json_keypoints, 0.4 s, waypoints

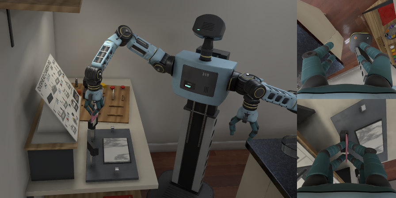R 448 -442 198, 0 2 -100, -23 97 2, 0, tips 19 -6 130, 19 8 130, -19 7 131, -19 -8 130. L 361 300 300, 0 0 -100, 0 -100 0, 60, tips 19 38 131, 19 -38 131, -19 -37 131, -19 38 131. Base. Camera 1510 353 978, -81 -37 -46, -46 89 9
{"right": {"points": [448.7, -444.2, 317.7, 450.7, -452.0, 197.6, 446.1, -432.6, 197.9], "thumb": [18.6, -6.3, 130.5], "index": [18.6, 7.9, 130.5], "middle": [-18.6, 6.9, 130.8], "ring": [-18.6, -7.5, 130.4]}, "left": {"points": [360.8, 300.4, 419.8, 360.7, 260.1, 299.8, 360.8, 340.2, 299.7], "thumb": [18.6, 38.4, 130.8], "index": [18.6, -38.0, 131.0], "middle": [-18.6, -37.4, 131.2], "ring": [-18.6, 37.6, 131.0]}, "base": [0.0, 0.0, 0.000]}

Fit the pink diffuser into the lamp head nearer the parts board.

{"right": {"points": [448.2, -443.1, 310.7, 450.3, -451.0, 190.6, 445.7, -431.6, 190.9], "thumb": [18.5, 5.0, 124.6], "index": [18.6, -10.8, 119.8], "middle": [-18.6, -11.8, 120.7], "ring": [-18.6, 10.2, 121.1]}, "left": {"points": [360.9, 300.5, 419.7, 360.8, 260.1, 299.8, 360.8, 340.4, 299.6], "thumb": [18.6, 38.7, 130.8], "index": [18.6, -37.3, 130.5], "middle": [-18.6, -37.7, 131.2], "ring": [-18.6, 38.0, 131.0]}}
